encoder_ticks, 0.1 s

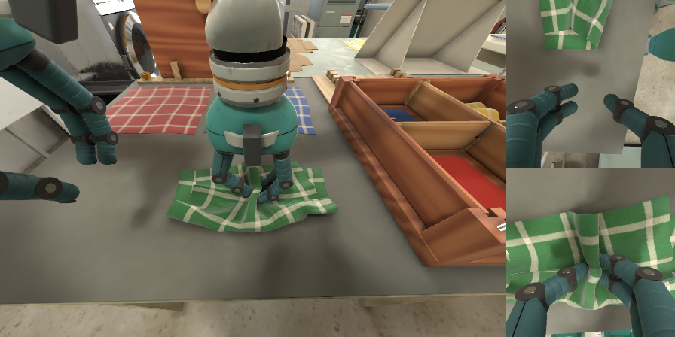R joints 89 30 -90 110 -103 75 9, 332 -1 17, 0 -2 -100, 2 -100 2, 4, tips 0 -11 144, 12 11 145, -12 9 146. L joints 97 69 -95 139 -96 69 -89, 299 174 101, 0 0 -100, -100 -2 0, 30, tips 0 24 146, 12 -23 147, -12 -23 147. Torso joints 475. Base. Head 0 48. Camera 187 0 226, 67 0 -74, 0 -100 0
3062,2395,1020,3298,874,2904,2148,4,0,-11,144,12,11,145,-12,9,146,3154,2832,967,3625,953,2838,1040,30,0,24,146,12,-23,147,-12,-23,147,475,0,0,2048,2048,2594

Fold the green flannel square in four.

3063,2395,1021,3298,875,2905,2148,52,0,-40,147,12,38,148,-12,39,149,3154,2832,967,3625,953,2838,1040,31,0,24,146,12,-23,147,-12,-24,147,475,0,0,2048,2048,2594
